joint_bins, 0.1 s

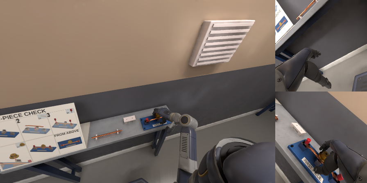R joints 59 0 -28 111 42 -75 -49, 451 -267 940, 29 11 -95, 89 33 31, 61, tips 15 9 124, 24 84 125, 7 85 125, -10 40 66, -21 39 60. L joints 1 -53 -6 86 25 19 -23, 169 172 698, 23 0 -97, -97 -8 -23, 96, tips 15 12 123, 21 -106 124, 4 -106 125, -13 -107 122, -28 -104 102. Torso joints 655. Base. Head -15 40. Camera 113 -22 1526, 74 -20 -64, -26 -97 0

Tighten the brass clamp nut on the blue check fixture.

128 131 128 126 129 128 128 160 128 128 128 128 128 128 128 128 128 128 128 128 128 128 128 128 128 128 128 128 128 128 255 128 128 128 128 128 128 128 128 128 128 128 128 128 128 128 128 128 128 128 128 128
